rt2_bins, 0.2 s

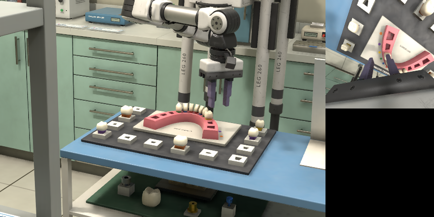R 686 216 97, 0 0 -100, 77 -64 0, 35. Camera 2031 738 554, -84 -44 -32, -47 88 3

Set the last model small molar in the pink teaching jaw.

0 113 156 127 128 128 180 165
